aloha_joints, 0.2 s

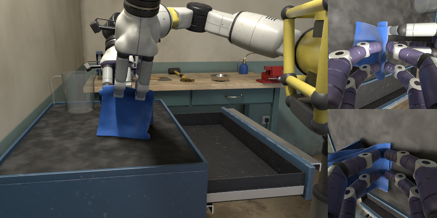R joints 108 22 -107 85 139 -59 124, 692 64 995, -18 57 -80, 20 -78 -60, 8, tips 29 -16 234, 29 17 235, -29 17 234, -29 -17 234. L joints 121 45 -102 117 -73 62 -3, 638 130 1090, 26 -40 -88, 21 -86 45, 3, tips 29 17 234, 29 -12 231, -29 -14 232, -29 15 233. Torso joints 565. Camera 404 945 1242, 16 -96 -24, -99 -16 0
[2.113, 0.790, -1.784, 2.042, -1.268, 1.082, -0.053, 0.02, 0.029, 0.017, 0.234, 0.029, -0.012, 0.231, -0.029, -0.014, 0.232, -0.029, 0.015, 0.233, 1.884, 0.385, -1.868, 1.492, 2.419, -1.027, 2.160, 0.04, 0.029, -0.016, 0.234, 0.029, 0.017, 0.235, -0.029, 0.017, 0.234, -0.029, -0.017, 0.234, 0.565]

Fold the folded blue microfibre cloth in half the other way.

[2.111, 0.794, -1.783, 2.042, -1.268, 1.078, -0.054, 0.00, 0.030, -0.009, 0.220, 0.029, 0.021, 0.214, -0.029, 0.023, 0.213, -0.029, -0.023, 0.213, 1.880, 0.384, -1.868, 1.489, 2.420, -1.029, 2.159, 0.06, 0.029, -0.016, 0.234, 0.029, 0.021, 0.237, -0.029, 0.019, 0.235, -0.029, -0.017, 0.235, 0.565]
